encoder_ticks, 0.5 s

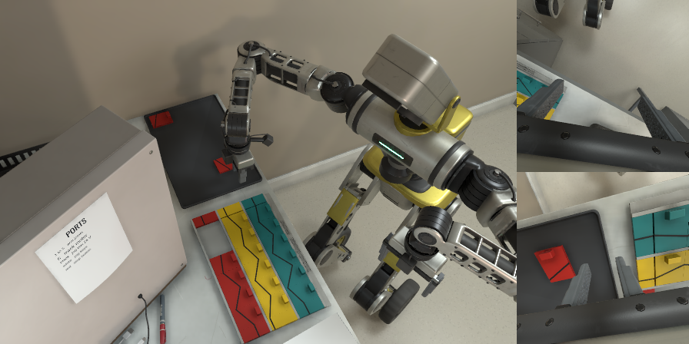R joints 59 82 -59 127 86 -92 63, 329 -333 71, 0 0 -100, 33 94 0, 38. L joints 102 60 -76 130 -70 104 -107, 309 209 197, 0 0 -100, 0 100 0, 110. Torso joints 297. Base. Camera 872 309 1176, -42 -44 -80, -72 69 1
2718,2982,1375,3488,3030,996,2762,38,3205,2729,1181,3527,1255,3231,836,110,297,0,0,2048

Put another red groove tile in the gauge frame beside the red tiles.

2664,3267,1319,3549,3092,1174,2575,38,3205,2728,1181,3527,1254,3231,836,110,297,0,0,2048
